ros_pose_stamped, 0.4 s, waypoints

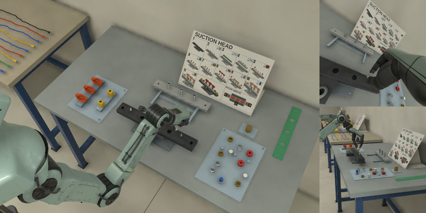R 624 130 154, 1 -1 -100, 97 22 1, 3, tips 19 41 148, 21 72 150, 8 54 76, -14 51 67. Base. Camera 187 -472 1326, 30 50 -81, 83 -55 -4
pose: {position: {x: 0.6236, y: 0.1295, z: 0.1545}, orientation: {x: 0.623, y: 0.782, z: -0.001, w: 0.005}}
gripper: {position: 0.0032}
thumb: {thumb_x: 0.0194, thumb_y: 0.0406, thumb_z: 0.1484}
index: {index_x: 0.0212, index_y: 0.0720, index_z: 0.1502}
middle: {middle_x: 0.0083, middle_y: 0.0539, middle_z: 0.0762}
ring: {ring_x: -0.0141, ring_y: 0.0509, ring_z: 0.0671}
base: {forward: 0.0000, left: 0.0000, turn_left: 0.000}

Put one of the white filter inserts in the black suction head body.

pose: {position: {x: 0.5624, y: 0.2761, z: 0.1344}, orientation: {x: 0.557, y: 0.831, z: 0.001, w: 0.000}}
gripper: {position: 0.0000}
thumb: {thumb_x: 0.0211, thumb_y: 0.0524, thumb_z: 0.1452}
index: {index_x: 0.0231, index_y: 0.0591, index_z: 0.1462}
middle: {middle_x: 0.0082, middle_y: 0.0539, middle_z: 0.0761}
ring: {ring_x: -0.0137, ring_y: 0.0506, ring_z: 0.0673}
